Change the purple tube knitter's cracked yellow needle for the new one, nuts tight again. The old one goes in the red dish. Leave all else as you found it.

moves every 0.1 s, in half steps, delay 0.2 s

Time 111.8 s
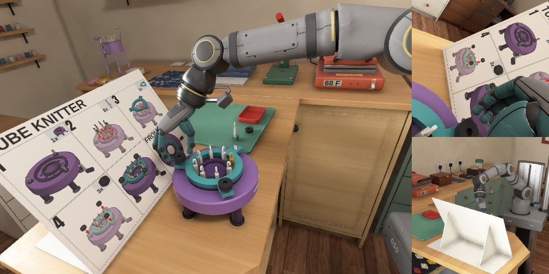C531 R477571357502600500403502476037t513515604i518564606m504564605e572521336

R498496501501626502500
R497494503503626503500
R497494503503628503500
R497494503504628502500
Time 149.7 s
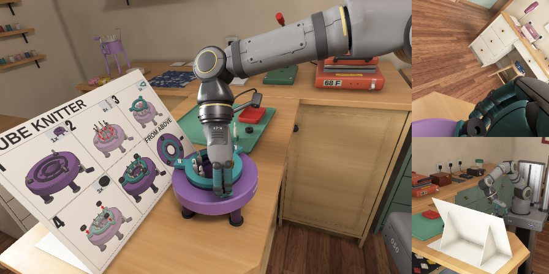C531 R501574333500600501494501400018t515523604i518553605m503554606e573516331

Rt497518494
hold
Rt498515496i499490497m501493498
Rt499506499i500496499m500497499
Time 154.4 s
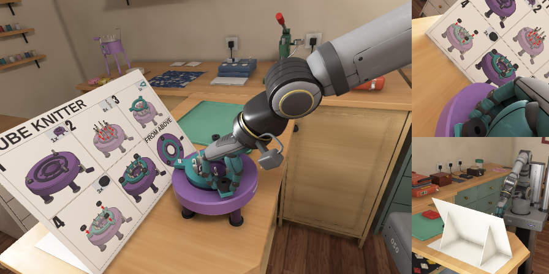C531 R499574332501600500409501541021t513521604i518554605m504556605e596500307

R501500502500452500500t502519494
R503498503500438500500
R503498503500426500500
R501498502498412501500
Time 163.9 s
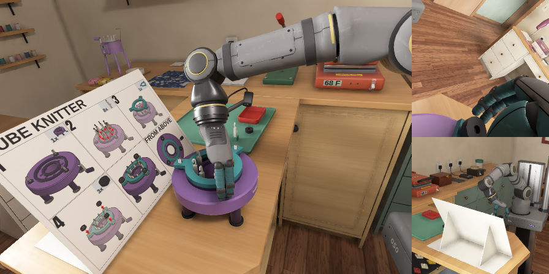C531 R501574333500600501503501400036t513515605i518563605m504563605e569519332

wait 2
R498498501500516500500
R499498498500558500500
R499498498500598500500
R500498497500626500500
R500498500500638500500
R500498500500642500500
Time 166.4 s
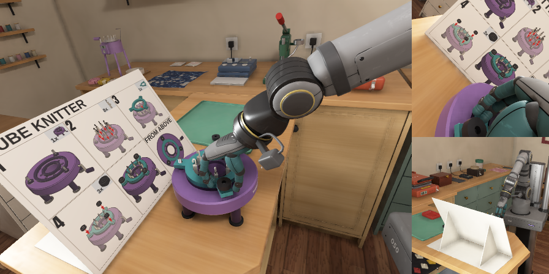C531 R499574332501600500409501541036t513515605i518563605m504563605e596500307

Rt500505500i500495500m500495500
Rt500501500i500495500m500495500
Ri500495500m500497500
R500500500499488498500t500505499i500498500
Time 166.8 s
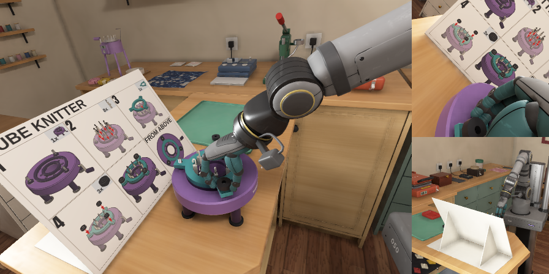C531 R499574332501600500409501541025t513521605i518558605m504558605e596500307

R503500500499466498500t501513496i500495498m500497498
R503500500499444498500t502520493i499490496m500494497
R501500502500432500500t502521493i499488496m500492497
R498498501501420502500t500516495
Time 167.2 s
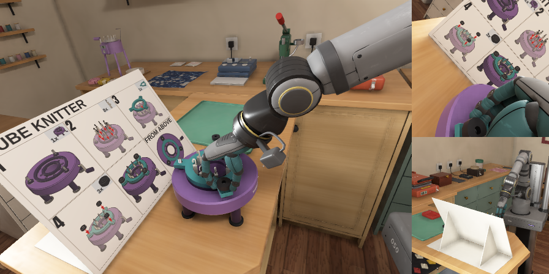C531 R499574332501600499406501535022t513522605i518556606m504557606e596500307

R498498501500408503500t500518494
R498498501498396501500t499518494
R498498501498388501500
R498498501498384501500
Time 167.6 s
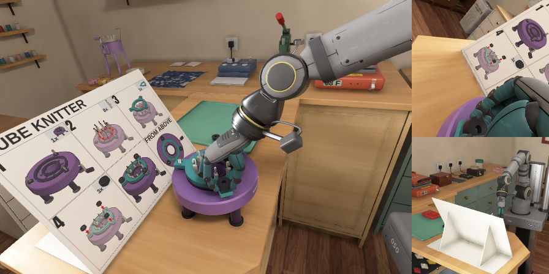C531 R500574332502600500400502494019t514524604i517555605m503556605e594501310

R500498503498384501500
R500498503498384501500
R498498501498386501500
R498498501498386501500
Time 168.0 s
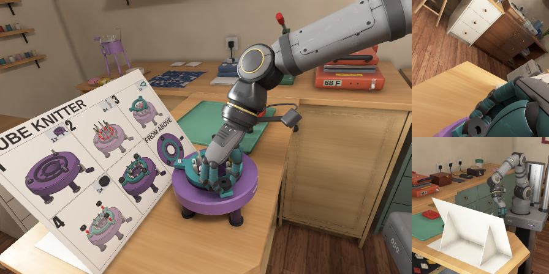C531 R501574332501600501423502436019t515523604i517554605m503555605e586505319

R497498503499386498500t497519494
R498498504499404498500
hold
R500498503500472500500
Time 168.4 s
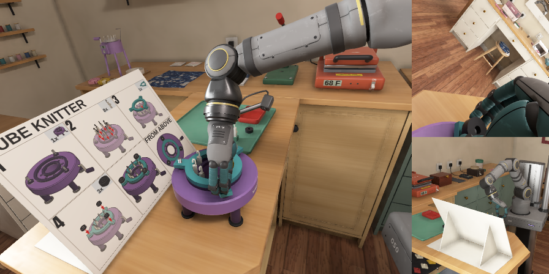C531 R501574333500600501476501403019t515523604i517554605m503555605e575514329

hold
R500500500502496499500
hold
Rt497518494
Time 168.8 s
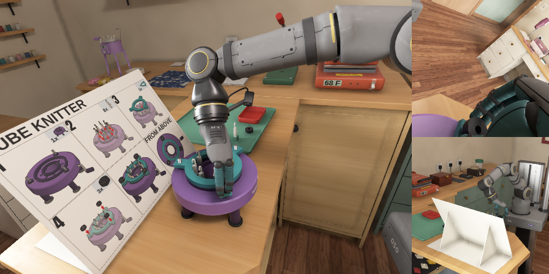C531 R501574333500600500502500400019t514524604i518554605m503556605e569519331

Rt497514496i500492498m500494498
Rt499505499i500497499m500498499
Rt501500500i500501500m500501500
Rt501499500i500502500m500501500
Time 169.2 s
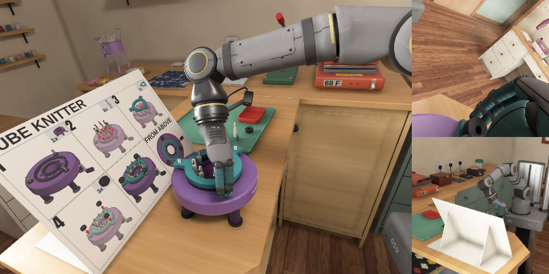C531 R501574333500600501503501400019t513524604i518554605m503556605e569519331

Rt500499500i500502500m500502500
Rt500498500i500502500m500502500
Rt499494500i500506500m500506500
Rt499492500i500506500
Rt499495500
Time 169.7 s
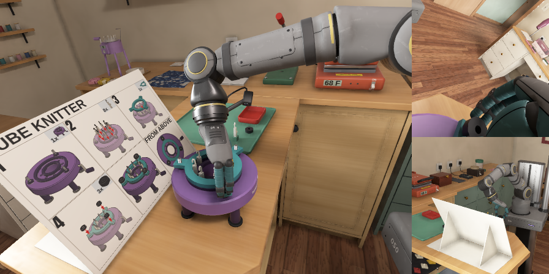C531 R501574333500600501503501400025t514521605i518557605m503559606e569519331

hold
Ri500501500
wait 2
R497498500
R496498498500508500500
R496498498500544500500
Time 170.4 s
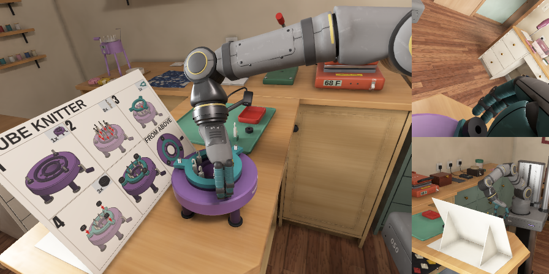C531 R501574333500600501503501400036t513515605i518563605m503564606e569519331

R497498497500586500500
R499498498500620500500
R500500500500636500500
R501500502500642500500
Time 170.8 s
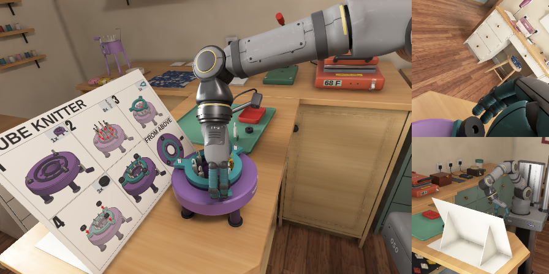C531 R500574332501600501475501403036t513515605i518563605m503564606e573516330

R500500503501642502500
R501498502501636502500
R501498502501630502500
R500498500500616503500
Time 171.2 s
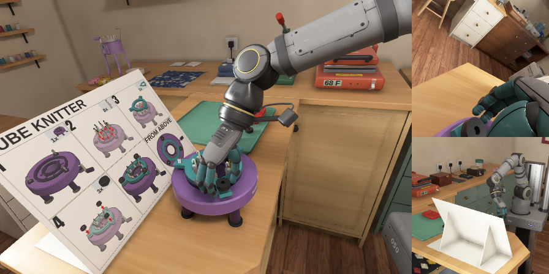C531 R500574332502600500414502449036t513515605i518563605m503564606e586505319

R497498500500598503500
R496496501501584504500
R496496501501576502500
R496496501501558502500
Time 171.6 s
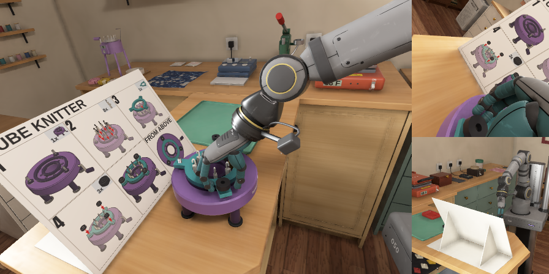C531 R500574332502600499401502511036t513515605i518563605m503564606e595501309

R496496501501536502500
hold
hold
hold
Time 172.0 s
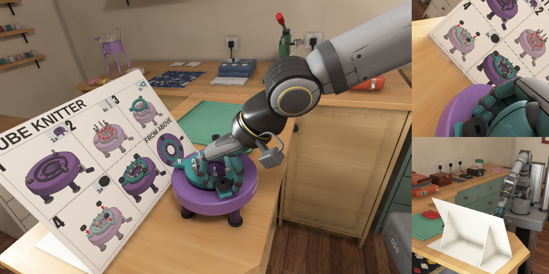C531 R499574332501600499408501540036t513515605i518563605m503564606e596500307

R501500502
hold
Rt500505500i500496500m500495500
Rt500506500i500495500m500494500
hold
Rt500505500i500495500m500494500
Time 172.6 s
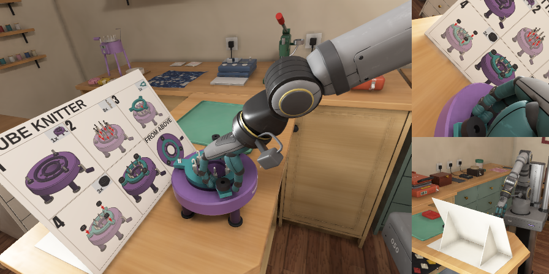C531 R499574332501600500409501541034t513516605i518563605m503563606e596500307

Rt499505500i500496500m500494500
Rt499500500i500495500m500494500
Rt500502499i500499500m500498499
Rt501510497i499495498m501497498
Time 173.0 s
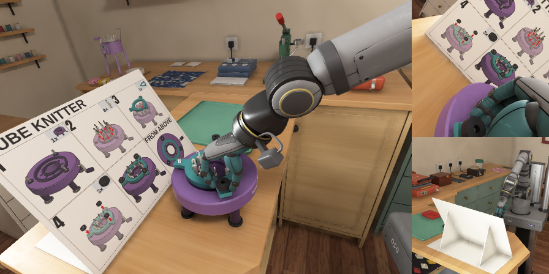C531 R499574332501600500409501541023t513521605i518557605m503556606e596500307

Rt502519494i499491497m501495497
Rt502522493i499488496m501493497
R500500500500492500500t501519494i500489497
R500500500500472500500t500513497i500492498m500494498
R500500500500450500500
R501500502500436500500
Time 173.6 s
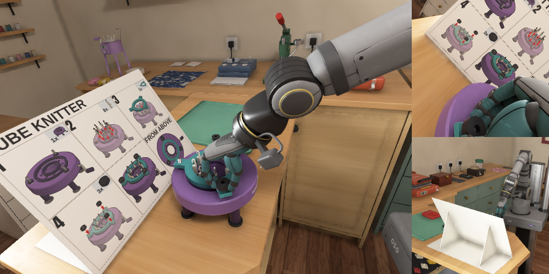C531 R499574332501600500408501540019t514523604i518555605m504555605e596500307

R501500502500424500500t500514496
R501500502500410500500t500516495i499490497m501493497
R498500501498398501500t500517494i499489496m501492497
R498500501498390501500t500519494i499488496
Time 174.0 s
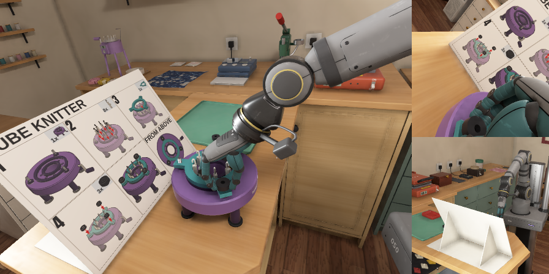C531 R500574332502600500401502511020t514523604i518555605m503556605e595501309

R498498501498386501500
R501498502498384501500m500492497
R500500503498386501500e436544570
R500500503498386501500
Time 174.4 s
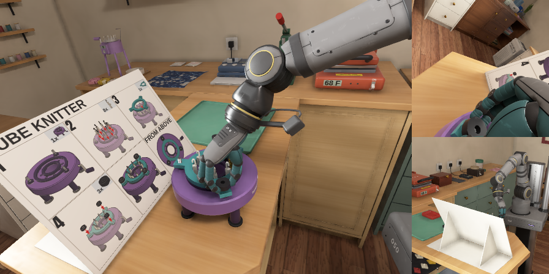C531 R500574332502600501411502454019t514523604i517554605m504555605e589503316

R500500503498386501500
R500500503500386500500
R500500503499396498500
R500500503499428498500
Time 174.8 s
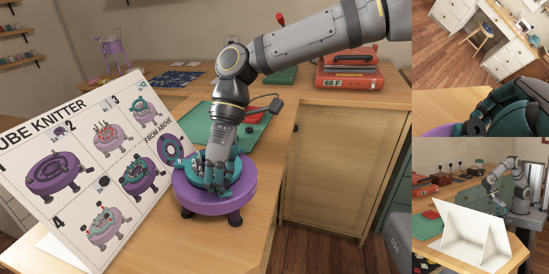C531 R500574332500600501456501410019t514523605i517554605m503554605e579510326

R498500501
R498500501502486499500
hold
Rt498520493i500490497
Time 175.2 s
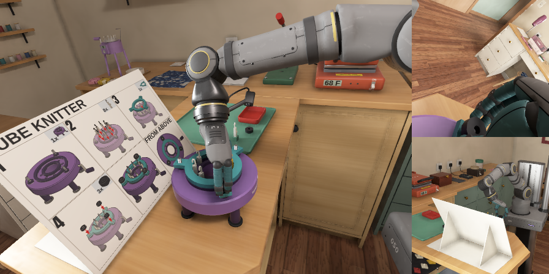C531 R501574333500600500501500400019t515523605i517554605m503554605e570519331

Rt498518494i500491497m500494498
Rt499508498i500496499m500497499
Rt500499500i499500500m501500500
Rt500499500i499501500m500501500
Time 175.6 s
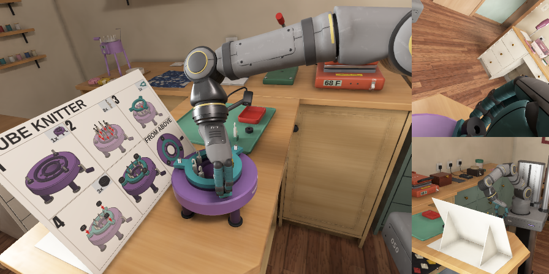C531 R501574333500600500503500400019t515523604i518554605m503554605e569519331

Rt500499500i500502500m500502500
Rt500498500i500502500m500502500
Rt499496500i500504500m500504500
Rt498493500i500507500m500507500
Rt498495500
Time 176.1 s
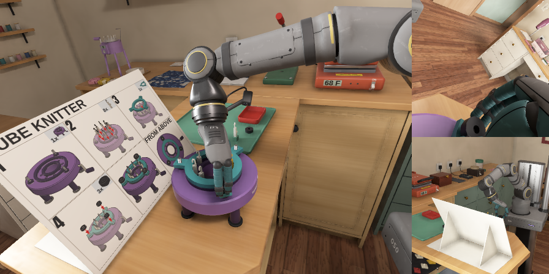C531 R500574333500600501503501400024t515520605i517557605m503556605e569520331

hold
Rt499500500
hold
R498498501
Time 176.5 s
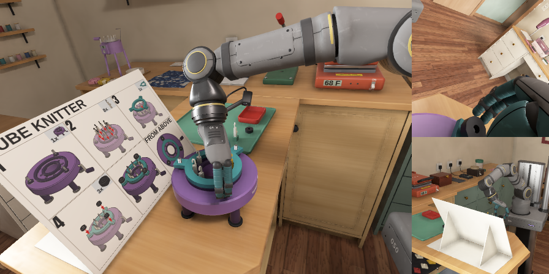C531 R500574333500600501502501400036t513515605i518564605m503563605e569520331

R497498500500532500500
R499498498500574500500
R500498497500612500500
R502498499500632500500
R500500500500640500500
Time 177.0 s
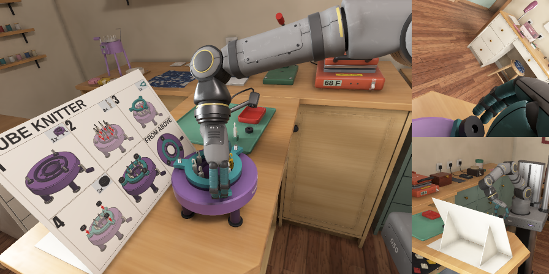C531 R500574332501600501480501402036t513515605i517564605m503563605e572517330

R500500503500642500500
R500500503500638503500
R500498503500634503500
R500498503501622502500
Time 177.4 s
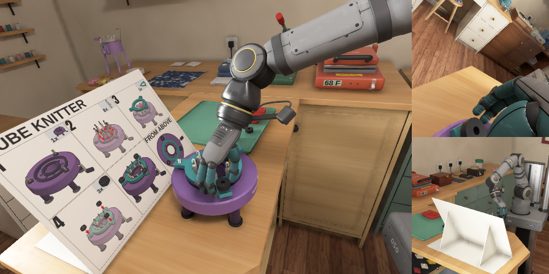C531 R500574332502600501417502444036t513515605i517564605m503563605e585505320

R498496501501604502500
R497496500501588502500
R496498498501578502500
R496498498501564502500
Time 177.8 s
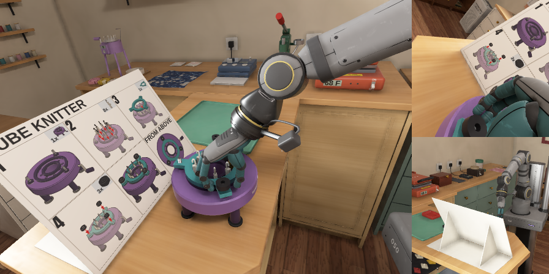C531 R500574332502600499400502508036t513515605i517564605m503563605e594501310

R496496501501542504500
hold
hold
hold
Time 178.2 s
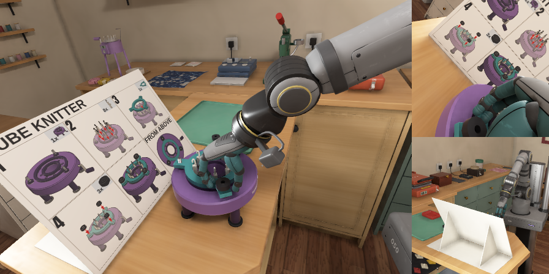C531 R499574332501600499408501539036t513515605i517564605m503563605e596500307

hold
Rt500503500i500499501m500497500
Rt500506500i500496501m500495500
Ri500495500m500495500
Rt500505500i500493500m500495500
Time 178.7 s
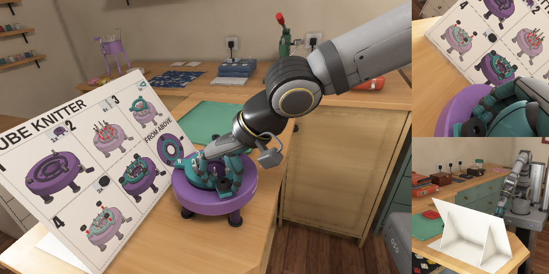C531 R499574332500600499409500541034t513516605i517563605m503562605e596500307

Rt500505500i500493500m500495500
Rt499502500i500494500m500495500
R498500501500498500500i500498499m500499499
R500502500499480498500t500509498i500495498m500498499
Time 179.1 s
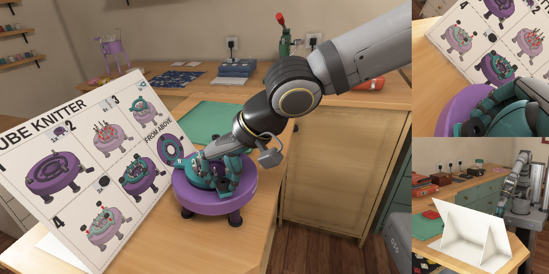C531 R499574332500600499409500541023t513521605i518557606m503557606e596500307

R501502502500456497500t501517495i500490497m501495498
R501500502500438500500t502522493i500487496m501493498
R500500503500428500500t501517494i499488496
R500500503498416501500t501518494i499487496m500493497
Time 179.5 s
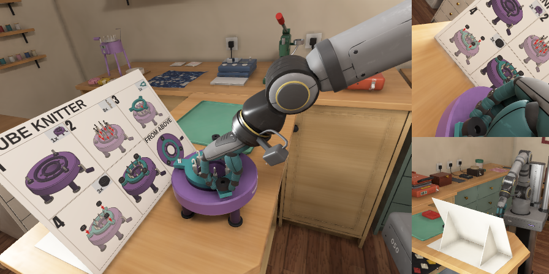C531 R499574332502600499404502528020t514523604i518555605m503556605e596500307

R498498501498402501500t500518494
R500498500498392501500
R500498500500386503500i499488496
R500498500498384501500
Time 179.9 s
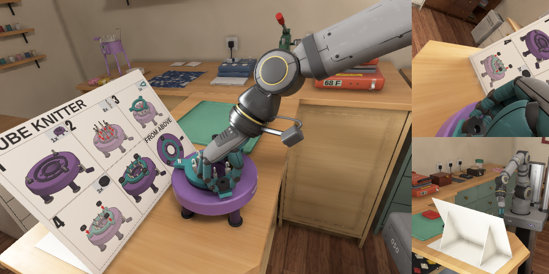C531 R500574332502600500402502481019t515524604i518554605m503555605e593501311

R500498500498384501500
R500498503498386501500
R500498503498386501500
R500498503497386500500
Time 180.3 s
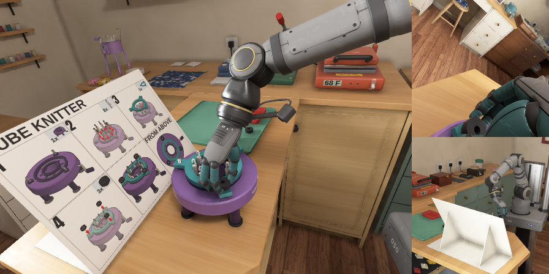C531 R500574332501600501433502426019t515523604i518554605m503555605e585506320

R500500503499390498500t498519493
R498500501499418498500
R498500501
R498500501500480500500
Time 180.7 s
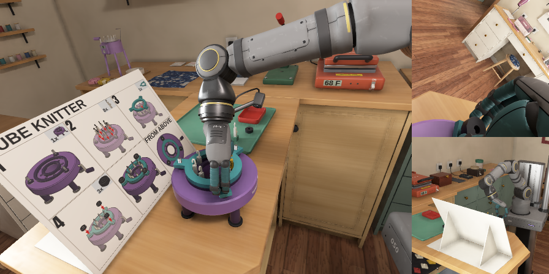C531 R501574333500600501489501401018t515524604i518554605m503555605e573515329

Rt497518494m501494498
hold
hold
Rt498510497i500493498m500497499
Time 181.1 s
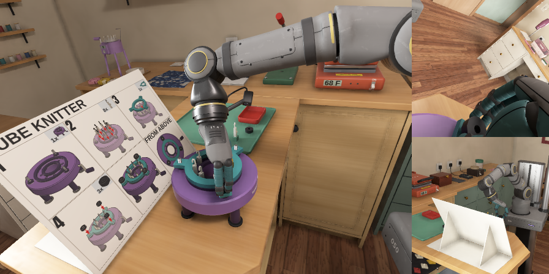C531 R501574333500600500503500400018t515524604i518554605m503555605e569519331

Rt500501500i500499500m500499500
Rt500499500i500501500m500501500
Rt500499500i500502500m500502500
Rt500499500i500502500m500502500
Rt500498500i500502500m500503500
Rt499493500i499507500m500506500
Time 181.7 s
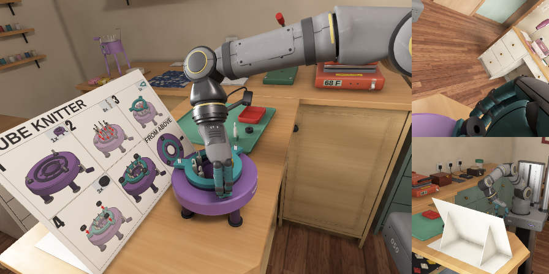C531 R500574333500600501503501400023t516521604i518557605m503557605e569519331

Rt498494500
Rt498495500i500505500
R500498500t498498500
hold
hold
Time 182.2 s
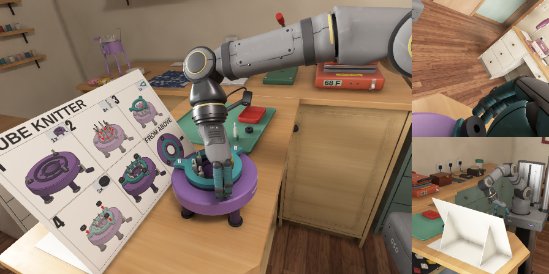C531 R500574333500600501503501400035t514515604i518563605m503563605e569519331

R500498500500520500500
R499498498500562500500
R499500498500602500500
R502500499500628500500
R501500502500638500500
